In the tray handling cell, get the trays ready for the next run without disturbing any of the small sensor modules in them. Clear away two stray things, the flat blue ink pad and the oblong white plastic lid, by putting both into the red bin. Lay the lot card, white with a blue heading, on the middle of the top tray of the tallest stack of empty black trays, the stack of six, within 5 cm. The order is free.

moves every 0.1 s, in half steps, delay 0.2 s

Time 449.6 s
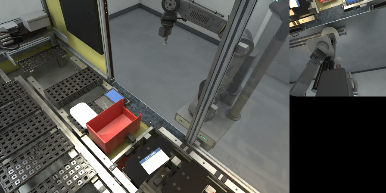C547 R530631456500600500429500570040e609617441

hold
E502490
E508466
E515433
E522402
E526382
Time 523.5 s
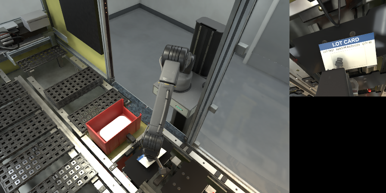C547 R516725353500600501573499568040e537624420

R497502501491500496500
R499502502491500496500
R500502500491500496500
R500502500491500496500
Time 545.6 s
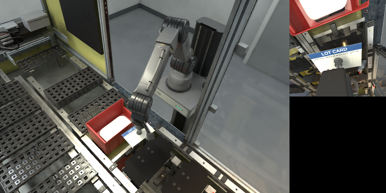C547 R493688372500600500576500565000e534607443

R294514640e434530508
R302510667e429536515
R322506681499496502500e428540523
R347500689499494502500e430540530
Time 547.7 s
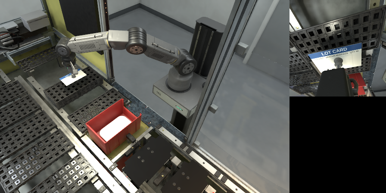C547 R409695462500600500570500571000e494633460

R489536513
R495540507
R500530500
R503520499498500499500
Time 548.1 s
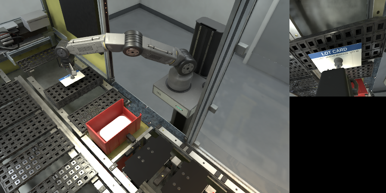C547 R405702466500600500570500571000e491637461

hold
R500502500
hold
hold
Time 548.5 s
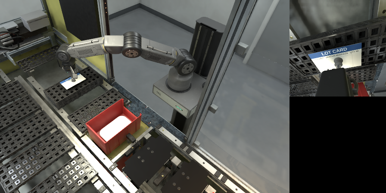C547 R406706466500600499570500571000e491638461

R500502500
R499506502502500501500
R499508502
R499506502
R500504500
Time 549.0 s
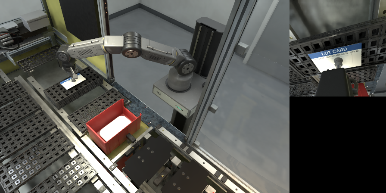C547 R406707466500600500570500571000e491638461

R500504500
R500506500
R502506501
R502506501
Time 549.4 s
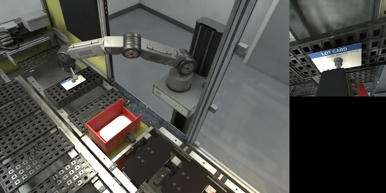C547 R406708467500600500570500571000e490639461

R500506500
R498506499
R497506501
R500506500
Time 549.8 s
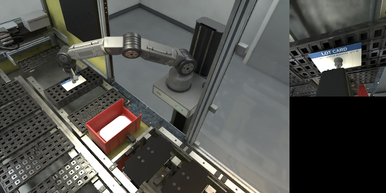C547 R406709467500600500570500571000e490639461

R501506498
R501506498
R502506501
R501506503
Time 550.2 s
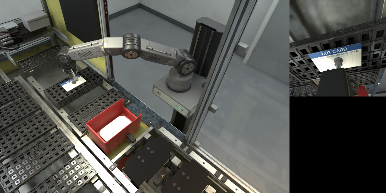C547 R406711466500600500570500571000e490640461

R499506502
R500500500
hold
hold
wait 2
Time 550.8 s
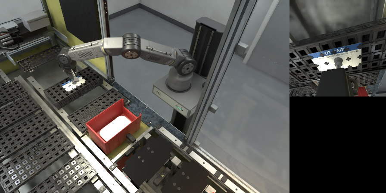C547 R406711467500600500570500571000e490640461

hold
R500500500500500500530
hold
R498500499
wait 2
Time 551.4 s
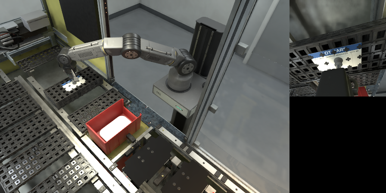C547 R406711467500600500570500571040e490640461

hold
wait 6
R499492502
R499480502
R500464500
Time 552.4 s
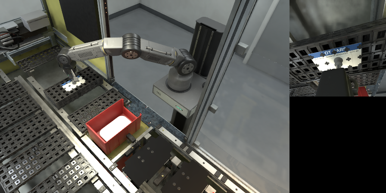C547 R406711467500600500570500571040e490640461

R504452495
R514446491
R526446489
R538452485
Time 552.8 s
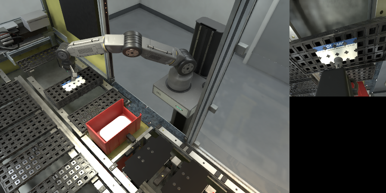C547 R408700465500600500570500571040e493635461

R547460480
R550464477
R549464474
R550464472
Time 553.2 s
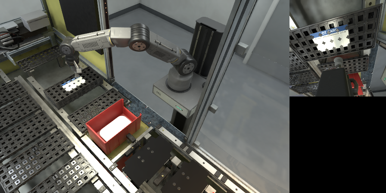C547 R418691461500600500570500571040e502623458

R552462473
R548466476
R545470479
R530478484
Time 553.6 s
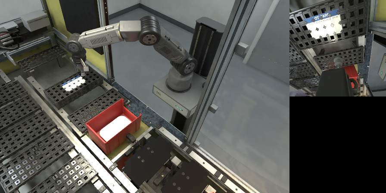C547 R428684456500600500570500571040e513614456

R517486490
hold
R503498499
hold
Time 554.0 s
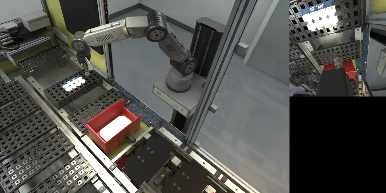C547 R432680454500600500570500571040e517610456

hold
R504498500
R512494496
R526484495
R541478495
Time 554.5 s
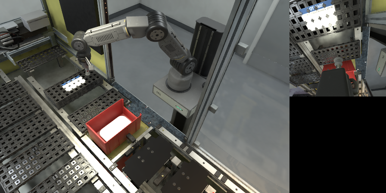C547 R433680454500600500570500571040e519609456

R555468492
R566460490
R573458495
R576460504
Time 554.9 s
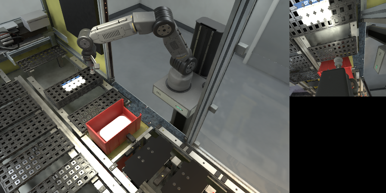C547 R443674452500600500570500571040e530602460

R573462516
R569462527
R562464538
R559466547
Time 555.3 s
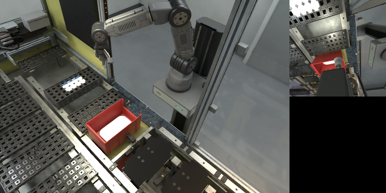C547 R461664455499600500570500571040e545595470

R557466553
R558464555
R557466557500498500500
R556468559
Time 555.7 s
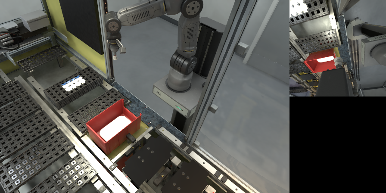C547 R473658465499600500570500571040e559593484

R556470559
R555472556
R547478549
R535482537e534512533
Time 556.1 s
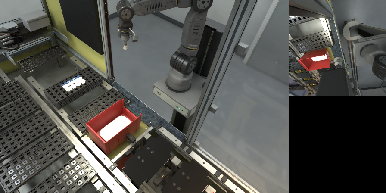C547 R485651478499600500570501572040e573595497

R522488526
R514492519
R508496507
R502498501
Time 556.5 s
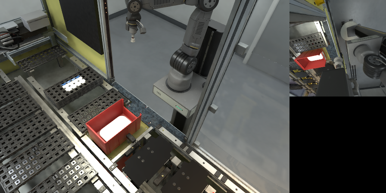C547 R492647486499600500570501572040e579597502

hold
hold
hold
hold
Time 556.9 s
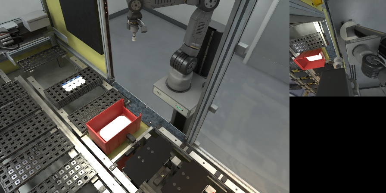C547 R493647486500600500570500572040e579597502

hold
hold
hold
hold
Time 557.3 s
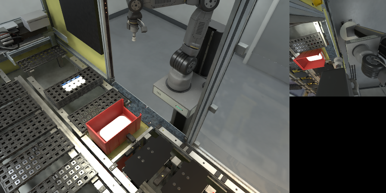C547 R493647486500600500570500572040e579597502

hold
hold
hold
hold
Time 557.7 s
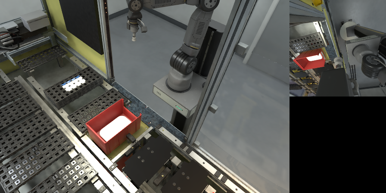C547 R493647486500600500570500572040e579597502

done
